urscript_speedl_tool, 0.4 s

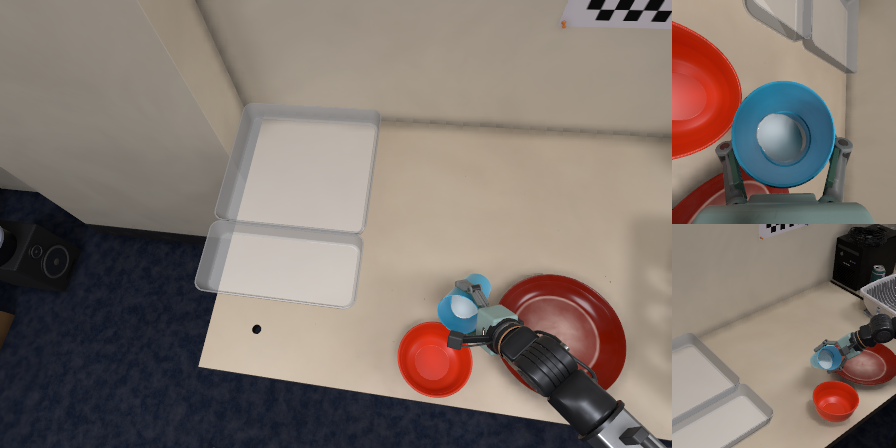R 153 927 229, -40 68 61, 5 -65 76, 73. Base. Camera 1069, -10 91 41, 99 11 0

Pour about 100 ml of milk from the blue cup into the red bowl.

speedl(in_tool([0.007, -0.016, 0.000, -0.06, -0.02, -0.08]), a=5)
rq_move(110)
set_base([0.000, 0.000, 0.000])
